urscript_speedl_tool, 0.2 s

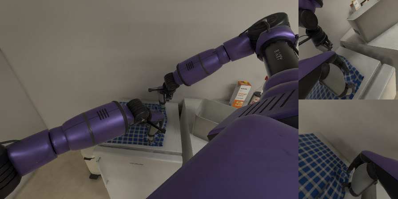R 107 672 881, 1 100 -1, -7 1 100, 26, tips 27 46 217, 27 120 219, 11 76 127, -17 70 113, -37 69 103. L 44 678 578, 0 100 0, -48 0 -88, 33, tips 26 -41 218, 27 -124 219, 11 -76 130, -17 -70 115, -37 -68 104. Head -38 34. Camera 730, 0 57 82, 100 -1 0

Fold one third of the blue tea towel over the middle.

speedl(in_tool([-0.003, 0.000, 0.041, 0.00, 0.01, -0.01]), a=5) # right
rq_move(210) # right
set_thumb([0.001, -0.011, 0.004]) # right
set_index([-0.002, 0.008, 0.004]) # right
set_middle([0.001, -0.001, 0.012]) # right
set_ring([0.001, -0.001, 0.013]) # right
set_little([0.000, 0.000, 0.000]) # right
speedl(in_tool([0.003, -0.003, 0.024, 0.00, 0.00, 0.00]), a=5) # left
rq_move(208) # left
set_thumb([0.000, 0.000, 0.000]) # left
set_index([0.000, 0.000, 0.000]) # left
set_middle([0.000, 0.000, 0.000]) # left
set_ring([0.000, 0.000, 0.000]) # left
set_little([0.000, 0.000, 0.000]) # left
set_head([0.00, 0.00])
